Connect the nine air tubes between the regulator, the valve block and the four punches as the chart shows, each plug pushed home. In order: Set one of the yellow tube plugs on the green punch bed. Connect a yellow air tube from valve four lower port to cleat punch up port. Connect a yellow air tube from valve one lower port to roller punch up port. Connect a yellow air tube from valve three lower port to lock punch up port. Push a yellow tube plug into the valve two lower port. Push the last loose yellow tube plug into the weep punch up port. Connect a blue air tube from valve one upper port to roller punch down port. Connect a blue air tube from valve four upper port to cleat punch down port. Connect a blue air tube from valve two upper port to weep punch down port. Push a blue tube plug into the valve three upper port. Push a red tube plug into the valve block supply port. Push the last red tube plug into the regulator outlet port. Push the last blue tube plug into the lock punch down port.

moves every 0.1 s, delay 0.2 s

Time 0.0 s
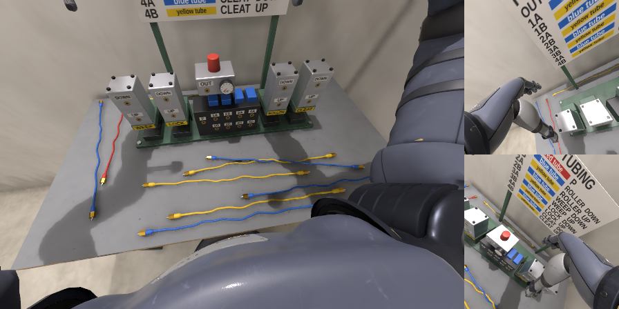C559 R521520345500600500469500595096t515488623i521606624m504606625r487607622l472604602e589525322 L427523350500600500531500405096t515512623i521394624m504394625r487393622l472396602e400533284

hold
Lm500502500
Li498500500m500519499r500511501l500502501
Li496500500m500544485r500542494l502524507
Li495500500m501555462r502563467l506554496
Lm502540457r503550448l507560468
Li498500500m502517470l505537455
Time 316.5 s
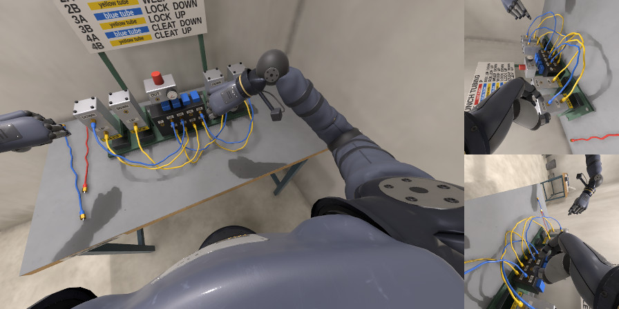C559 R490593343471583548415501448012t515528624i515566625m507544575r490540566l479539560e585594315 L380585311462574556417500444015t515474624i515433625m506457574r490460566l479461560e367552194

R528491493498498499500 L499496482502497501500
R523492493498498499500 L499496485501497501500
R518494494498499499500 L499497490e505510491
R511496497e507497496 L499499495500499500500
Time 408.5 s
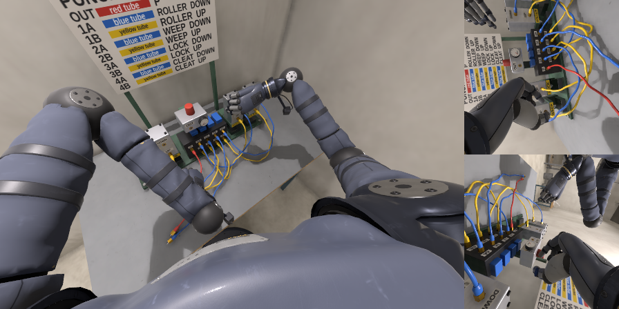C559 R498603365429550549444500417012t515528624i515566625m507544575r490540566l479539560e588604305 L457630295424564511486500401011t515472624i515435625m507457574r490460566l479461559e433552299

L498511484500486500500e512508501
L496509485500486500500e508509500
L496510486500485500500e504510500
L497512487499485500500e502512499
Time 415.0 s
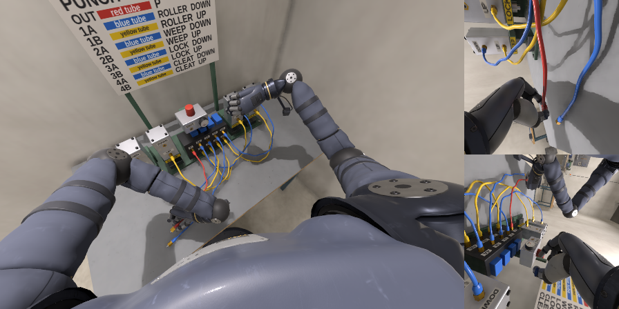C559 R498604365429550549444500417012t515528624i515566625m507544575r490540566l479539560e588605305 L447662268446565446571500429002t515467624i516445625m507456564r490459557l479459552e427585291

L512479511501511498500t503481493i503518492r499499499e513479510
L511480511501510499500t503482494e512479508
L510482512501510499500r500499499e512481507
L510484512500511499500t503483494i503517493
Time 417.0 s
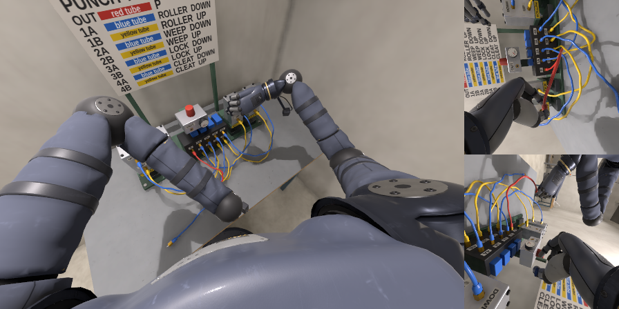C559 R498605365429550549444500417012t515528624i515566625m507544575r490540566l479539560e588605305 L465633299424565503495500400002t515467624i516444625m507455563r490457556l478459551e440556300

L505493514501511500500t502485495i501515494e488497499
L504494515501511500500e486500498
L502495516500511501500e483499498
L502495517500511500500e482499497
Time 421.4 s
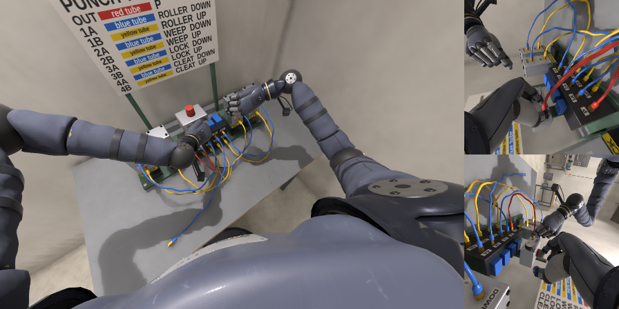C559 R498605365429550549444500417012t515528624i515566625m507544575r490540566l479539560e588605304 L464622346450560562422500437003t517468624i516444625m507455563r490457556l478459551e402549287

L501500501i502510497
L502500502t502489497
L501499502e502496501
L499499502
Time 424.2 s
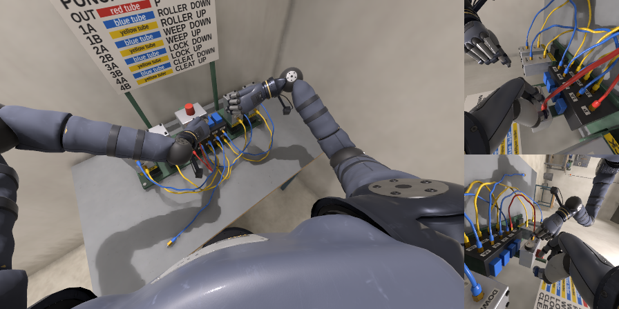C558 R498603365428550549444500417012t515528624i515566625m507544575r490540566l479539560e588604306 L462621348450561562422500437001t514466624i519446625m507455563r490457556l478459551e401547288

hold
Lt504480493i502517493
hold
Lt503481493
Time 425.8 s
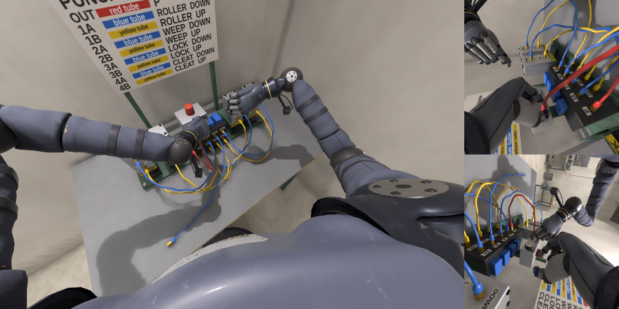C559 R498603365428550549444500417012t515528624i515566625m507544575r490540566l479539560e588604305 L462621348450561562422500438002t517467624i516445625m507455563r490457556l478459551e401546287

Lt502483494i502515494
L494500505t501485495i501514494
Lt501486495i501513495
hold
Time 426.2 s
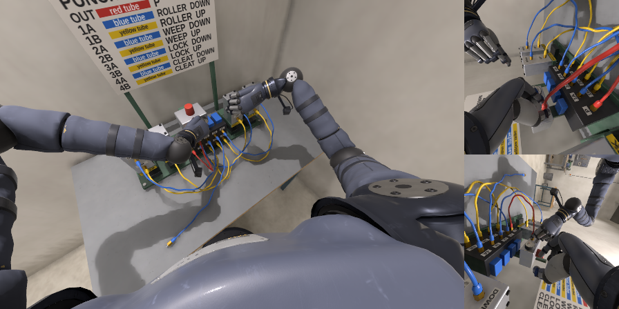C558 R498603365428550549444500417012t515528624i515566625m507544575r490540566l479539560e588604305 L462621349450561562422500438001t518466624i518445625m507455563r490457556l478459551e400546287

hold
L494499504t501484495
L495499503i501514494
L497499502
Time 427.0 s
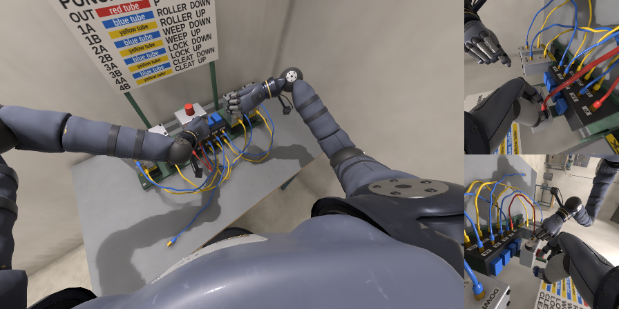C559 R498603365428550549444500417012t515528624i515566625m507544575r490540566l479539560e588604305 L462621348450561562422500437002t516467624i516445625m507455563r490457556l478459551e401547287

L501499497
L503500496t502485495i501513495
L504500496t502484494i501514494
R501499499 Li502515494
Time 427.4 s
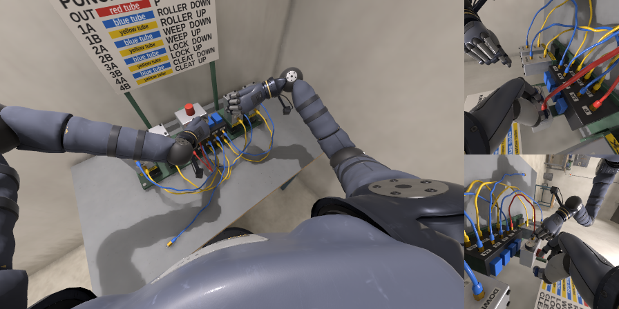C559 R498603365429550549444500417012t515528624i515566625m507544575r490540566l479539560e588604305 L463621348450560562422500437002t516466624i517445625m507455563r490457556l478459551e401547287

L504499496
Lt504484495
hold
hold
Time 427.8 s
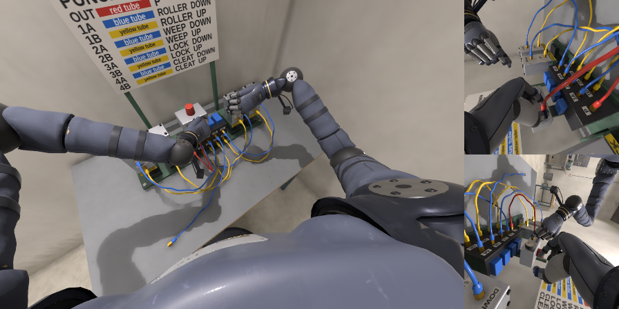C559 R499603365429550549444500417012t515528624i515566625m507544575r490540566l479539560e588604304 L463621347449560562423500437002t515466624i517445625m507455563r490457556l478459551e402547287

L501499500e502496501
L498499503t504485495i502514495
L499498502t503488496i501511496
L500498500t503486496i501512496
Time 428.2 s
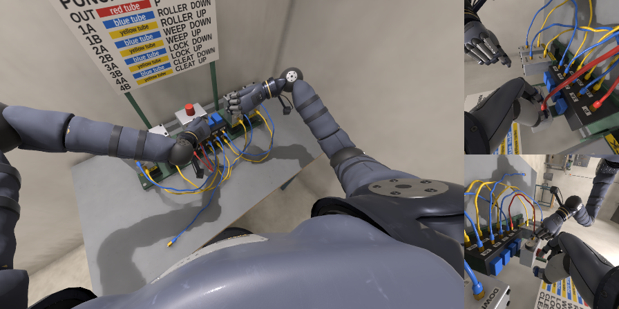C559 R499604365429550549444500417012t515528624i515566625m507544575r490540566l479539560e588605305 L463621348450560562422500437002t516467624i517445625m507455563r490457556l478459551e402547287

Li501512495
R499500500 Lt502487496
Lt502487496i501510496
hold
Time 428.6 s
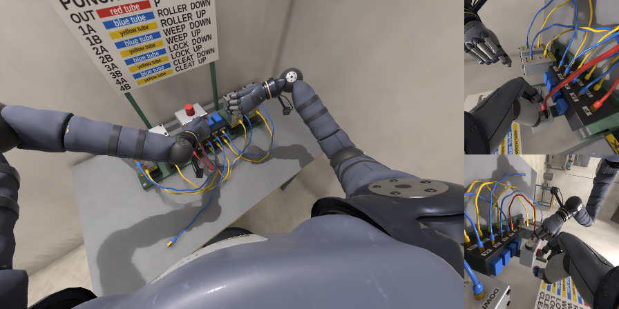C559 R499604365429550549444500417012t515528624i515566625m507544575r490540566l479539560e588604305 L463621348450560562422500437002t516467624i517445625m507455563r490457556l478459551e402547287

Lt502489497i501509497
Lt501496499i501503499
Lt500501500i500499500
Lt500502500i500498500
Lt500503500i500497500
Lt500504500i500496500
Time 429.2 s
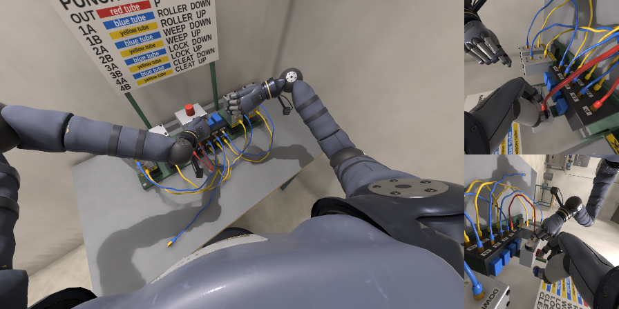C559 R498604365429550549444500417012t515528624i515566625m507544575r490540566l479539560e588604305 L463621348450560562422500437004t516468625i517444625m507455563r490457556l478459551e402547287

Lt499504500i499493500m500500502r500501502l501502502
Lm500501507r500502506l500502505
R500500500 Lt499499500i499496500m500501505r500501504l500502505
Lm500503505r500501507
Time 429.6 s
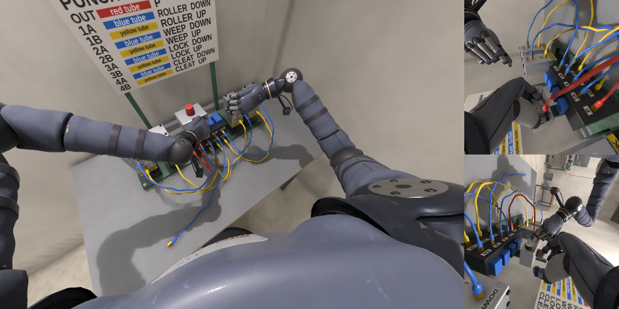C559 R498604365429550549444500417012t515528624i515566625m507544575r490540566l479539560e588604305 L462621348450560562422500437011t516473625i516439625m507455563r490458556l478459551e402546287

Lm500502504
Lr500501504l501500502
hold
Lm499499502r500500501
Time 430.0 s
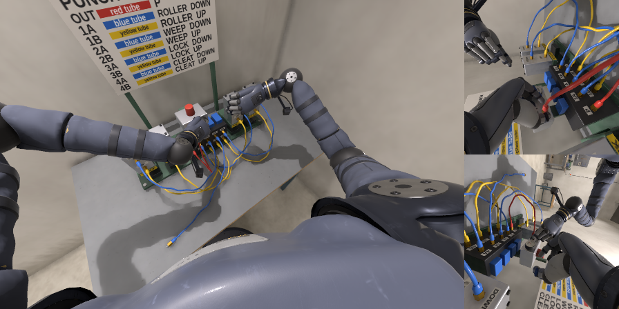C559 R498604365429550549444500417012t515528624i515566625m507544575r490540566l479539560e588605305 L462621348450560562422500437011t515472625i516435625m507458570r490460564l478461556e402546287

Ll500500502
hold
L503496497m500499501
L505491492m500499501
L507487486500499500500m500499501
L507486480499496499500
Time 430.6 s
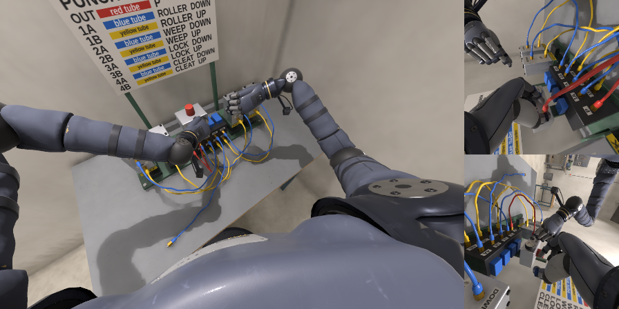C559 R498604365429550549444500417012t515528624i515566625m507544575r490540566l479539560e588604305 L463620348450560562422500437011t515472625i516435625m506457573r490460566l479461559e402546287

L506487473498494499500e506493503
L505488468498492499500e507494504
L504491467498490498500e510501505
L503496469498488499500e513506508
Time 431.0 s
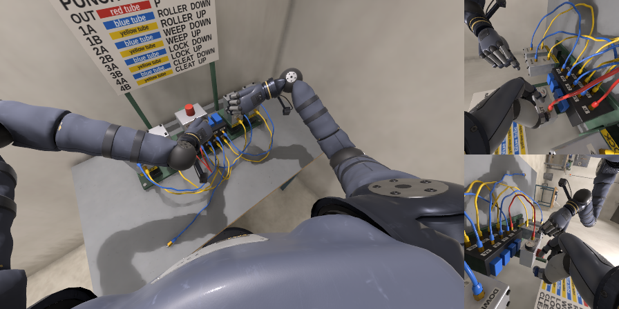C559 R498604365429550549444500417012t515528624i515566625m507544575r490540566l479539560e588605305 L466615339447562558426500433011t515472625i516435625m506457574r490460566l479461559e403544288

L502501474499487499500
L500507478500487500500
L499511479500486500500
L500511480500486500500
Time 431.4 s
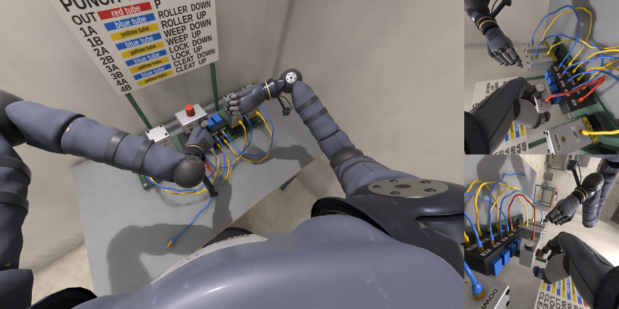C559 R498605365429550549444500417012t515528624i515566625m507544575r490540566l479539560e588605305 L467613326440564548438500422011t515472625i516435625m506457574r490460566l479461559e408547291

L500512480500486501500
L499512480500486501500e520521506
L499513480499486500500e523510507
L499513481499486500500e532490511
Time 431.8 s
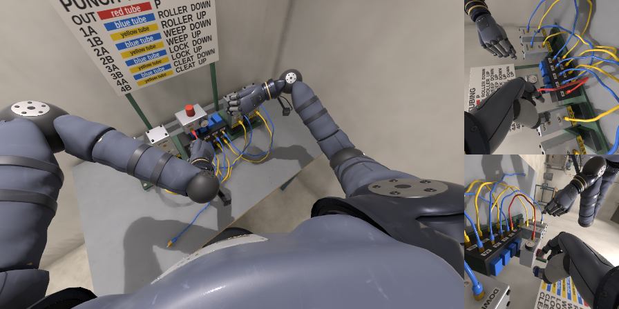C559 R498605365429550549444500417012t515528624i515566625m507544575r490540566l479539560e588605304 L466618316432564534455500411011t515472625i516435625m506457574r490460566l479461559e415557294

L497512483500486500500e537479511
L496512483500486501500e535483508
L495514481500485500500e531492505
L494516480500485499500e524500503
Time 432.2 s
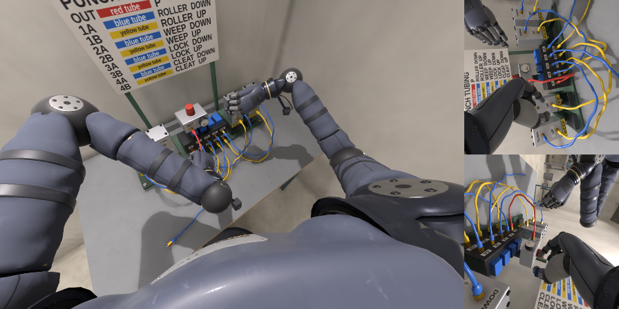C559 R498604365429550549444500417012t515528624i515566625m507544575r490540566l479539560e588604305 L465623307426565519475500403011t515472625i516435625m506457574r490460566l479461559e428554298

L492516481500486499500e517503502
L491515482500486500500e512507501
L491516483500486500500e508511500
L492516483500486499500e505511500
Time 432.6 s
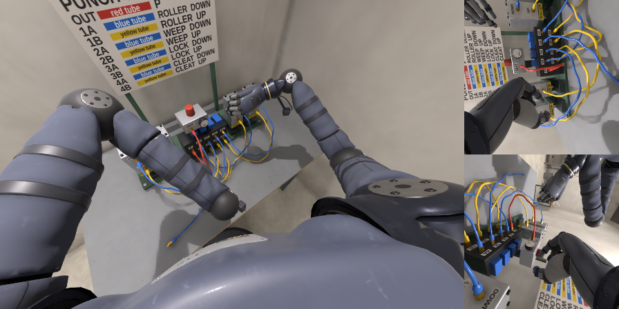C559 R498604365429550549444500417012t515528624i515566625m507544575r490540566l479539560e588605305 L462630298424565503497501400011t515472625i516435625m506457574r490460566l479461559e438553300

L491516481499486499500e502513499
L489515479499486499500e499513499
L489515480500486499500e497516498
L490516481500486499500e495518497
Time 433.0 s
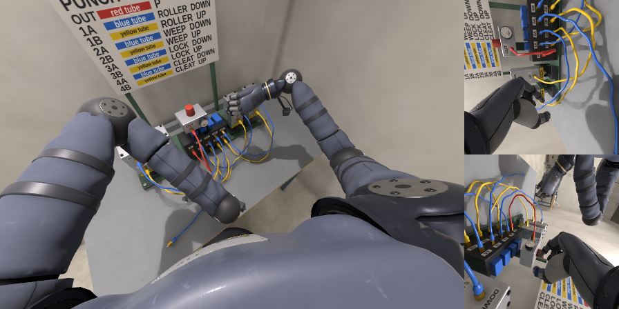C559 R498605365429550549444500417012t515528624i515566625m507544575r490540566l479539560e588605304 L458638290426566487518500402011t515472625i516435625m506457574r490460566l479461559e441558300

L490517482500486500500
L490518481500487500500
L490519478499487500500
L490520476499487501500
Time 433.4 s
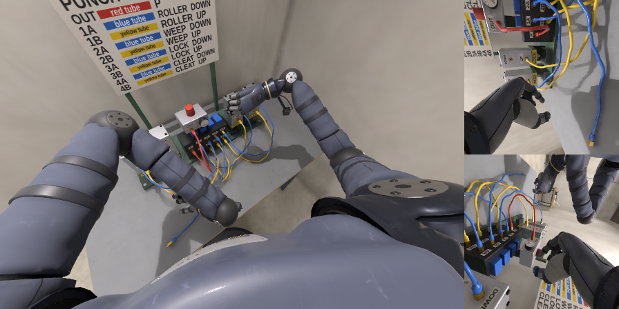C559 R498604365429550549444500417012t515528624i515566625m507544575r490540566l479539560e588605305 L454645280431566471539500408011t515472625i516435625m506457574r490460566l479461559e439566299

L490521474499487502500
L490521474498487502500
L490520475498488502500
L490519478499489502500
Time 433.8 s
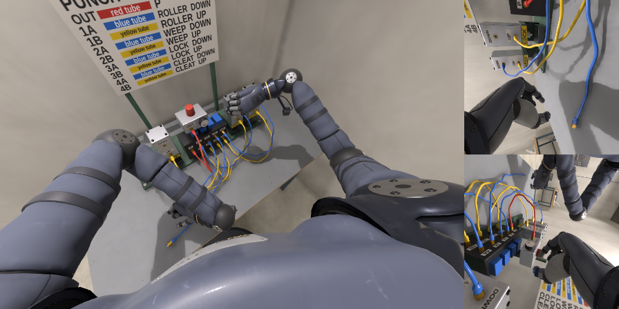C559 R498604365429550549444500417012t515528624i515566625m507544575r490540566l479539560e588605305 L450653269437565457556500417011t515472625i516435625m506457574r490460566l479461559e435577295

L491514482499491501500
L493509486499494501500e490513492
L497505493499497501500
hold
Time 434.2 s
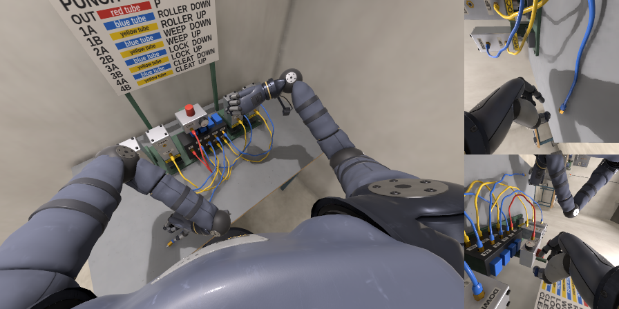C559 R498604365429550549444500417012t515528624i515566625m507544575r490540566l479539560e588605305 L447661260443562447568500427011t515472625i516435625m506457574r490460566l479461559e430586291

L500500500
hold
hold
L500502500
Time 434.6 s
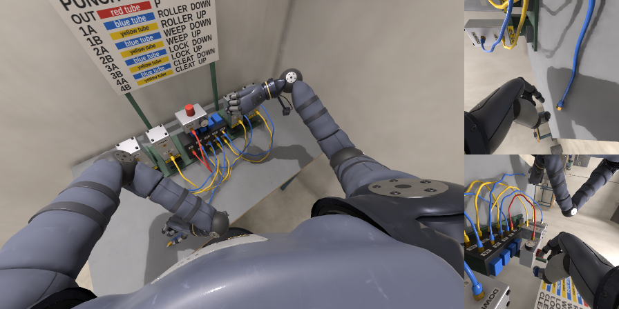C559 R498604365429550549444500417012t515528624i515566625m507544575r490540566l479539560e588605305 L445662257444561444571500429011t515472625i516435625m506457574r490460566l479461559e429588290

L500504500
L500507499e498507496
L499511498e497510494
L497514498
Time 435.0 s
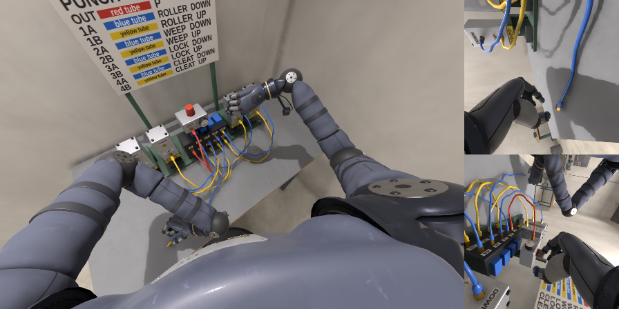C559 R498604365429550549444500417012t515528624i515566625m507544575r490540566l479539560e588605305 L445663257444561444571500429011t515472625i516435625m506457574r490460566l479461559e429588289

L497514498
L498513498
L498512499
L499510499
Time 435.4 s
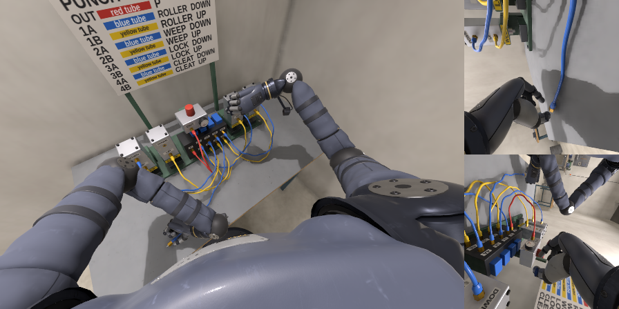C559 R498604365429550549444500417012t515528624i515566625m507544575r490540566l479539560e588605305 L444669257444561444571500430011t515472625i516435625m506457574r490460566l479461559e429592287

L500508499e498507495
Le497506495
L500501500
hold
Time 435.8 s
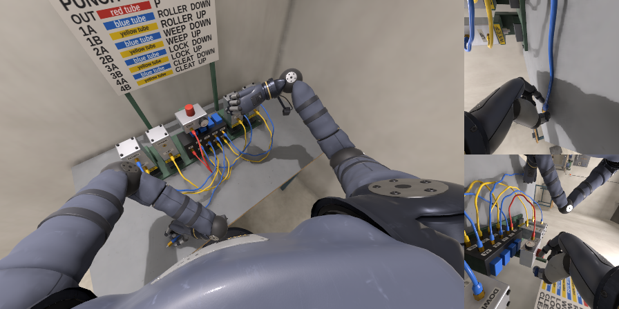C559 R498604365429550549444500417012t515528624i515566625m507544575r490540566l479539560e588605305 L444673256444561444571500429011t515472625i516435625m506457574r490460566l479461559e429595285

hold
Lt500494500i500505500
L501500499
Lt500494500i500505500
Li500504500
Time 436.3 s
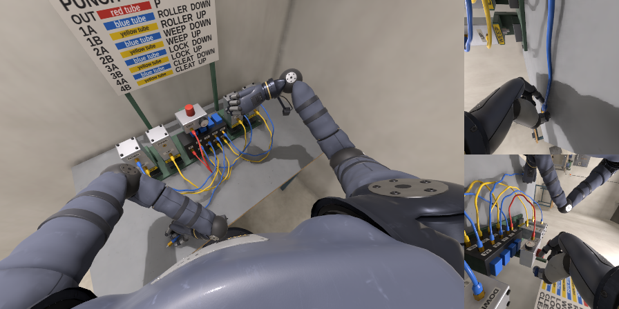C559 R498604365429550549444500417012t515528624i515566625m507544575r490540566l479539560e588605305 L444674256444561444571500429010t515471625i516435626m506457574r490460566l479461559e429596285

Lt501493498i501507498m500500499r500500499l500500499
Lt501489496i502511496m500500497r500500497l501500497
Lt501490497i502509497
Lt500489497i501510497m500500497r500500497l501499497
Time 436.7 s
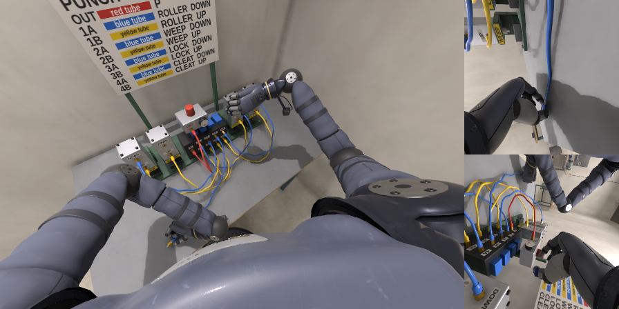C559 R498604365429550549444500417012t515528624i515566625m507544575r490540566l479539560e588605305 L444674256444561444571500429002t515466625i516441626m506457574r490460566l479461559e429596285

Lt501488497m500500497r500500497l500500497
Lm500500497r500500497l500500498
Lt501489496m500500497r500500497l500500498
Lt501490497m500500497r500500497l500499498
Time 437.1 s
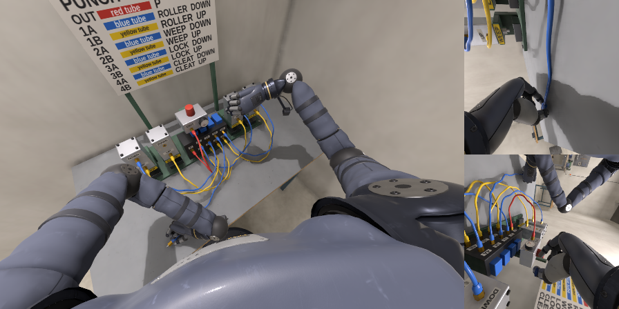C559 R498604365429550549444500417012t515528624i515566625m507544575r490540566l479539560e588605305 L444674256444561444571500429001t515464624i516441625m506456570r490460562l479461555e429596285

Lt501491497i502510497m500500497l500499498
Lm500500497r500499498l500499498
Lm500500497
L500498500
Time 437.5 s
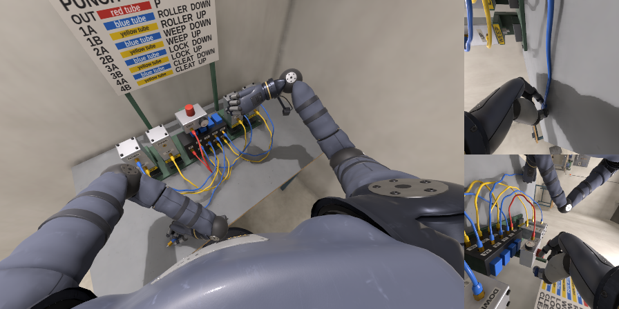C559 R498604365429550549444500417012t515528624i515566625m507544575r490540566l479539560e588605305 L444674256444561444571500429001t515464624i516441625m506456566r491460558l479460553e429596285

L499494500500501500500t501491497i501509497m500499498r499499499l500499499
L500487502500502500500
L502481504500503500500r499499499e503486510
L505478507500504500500t501490497i501510497r500498499e510480514
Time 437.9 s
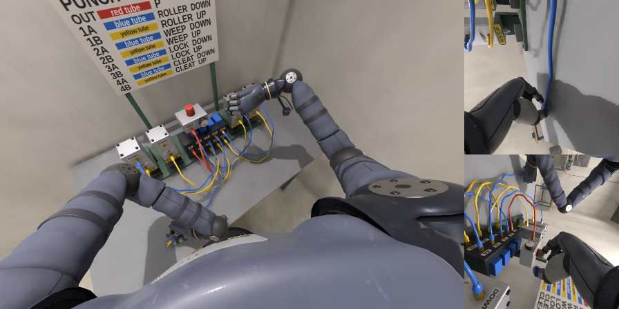C559 R498604365429550549444500417012t515528624i515566625m507544575r490540566l479539560e588605305 L444673256444561444570500429001t515464624i516441626m506456563r490459557l479459551e428596285

L509476511500507500500t501489496i502511496e515477516
L511475514500509500500e518475515
L511477517500510500500e518475514
L510479518500510500500t502486495i502513495e517476512
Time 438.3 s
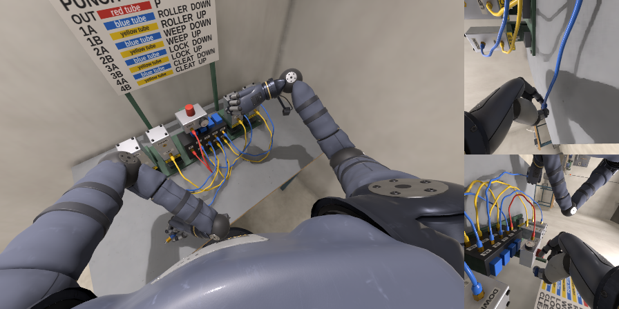C559 R498604365429550549444500417012t515528624i515566625m507544575r490540566l479539560e588605305 L446663259440562449565500424001t515464624i516441625m506455563r490457556l478458551e432587290

L511480518500511500500t502483494i502516494e517477510
L511480517500511501500t502482494i503517494e516477508
L509482516500511501500t502481493i503517493e514478507
L507483515500511500500i503518493e511479506
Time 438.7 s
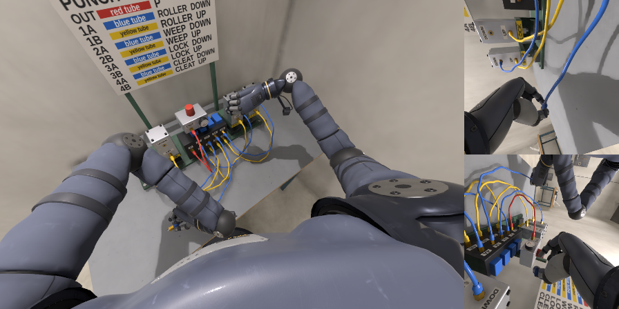C559 R498604365429550549444500417012t515528624i515566625m507544575r490540566l479539560e588605305 L451654268433562459552500415001t515464624i516442625m506455563r490457556l478458551e439577296

L505484515500511500500t502482494
L504486514500511501500t502483494i502517493
L504489513500511501500
L504490513500511501500
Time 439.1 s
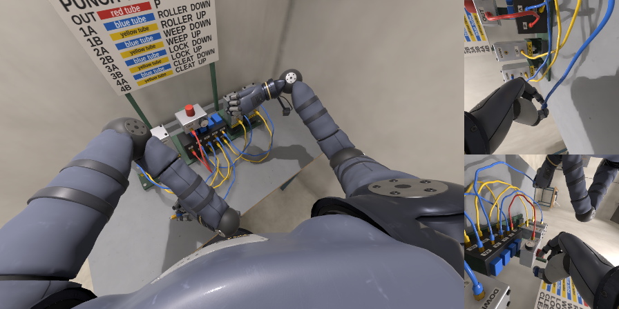C559 R498605365429550549444500417012t515528624i515566625m507544575r490540566l479539560e588605304 L453647274427562469539500408001t515464624i516442625m506455563r490457556l478458551e444568299

L504490513500511500500
L503489512500511500500e500488502
L502488513500511501500e497490501
L501489513500511501500e497488501
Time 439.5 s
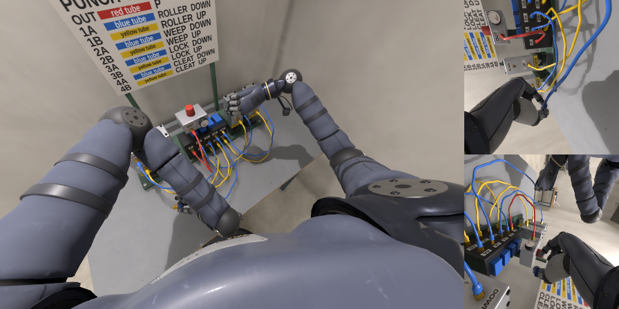C559 R498605365429550549444500417012t515528624i515566625m507544575r490540566l479539560e588605304 L455641281422561483521500402001t515464624i516442625m506455563r490457556l478458551e447561300

L501489512500511500500e496487501
L502490512500511500500e494489501
L502489514500511501500e492489501
L502490514500511501500e492491500
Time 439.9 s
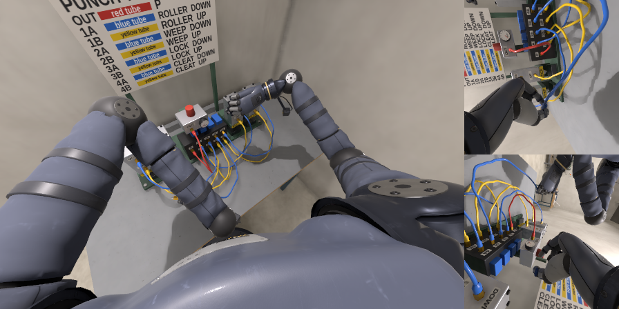C559 R498605365429550549444500417012t515528624i515566625m507544575r490540566l479539560e588605304 L456637288420560497504500400001t515464624i516442625m506455563r490457556l478458551e446556300

L501490513500511500500e489492500
L500490512500511500500e487492499
L499492511500511500500e485494499
L498494510500511500500e483494499
